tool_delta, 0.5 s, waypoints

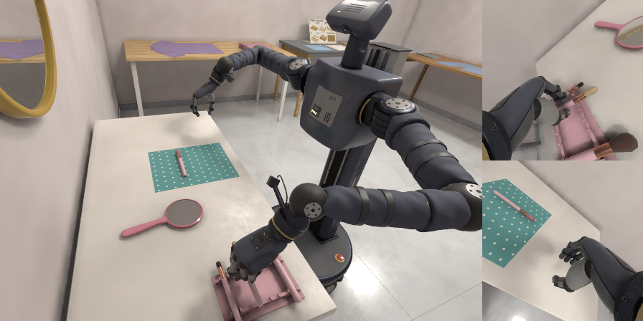R -131 481 1047, 2 100 -5, -91 0 -41, 39, tips 15 20 125, 21 74 125, 4 74 126, -12 75 122, -27 77 109. L 51 526 326, -1 100 0, 92 1 38, 8, tips 15 -35 124, 24 -58 125, 6 -59 125, -10 -40 59, -21 -39 54. Base. Camera 1382, 4 57 82, 100 -8 0

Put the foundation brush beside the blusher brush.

R500500500500500500501t499500500i500500500r500500500l500500500 L613498486500500500492t502482494i498509497m500508497r500499498l500498497 B500500500
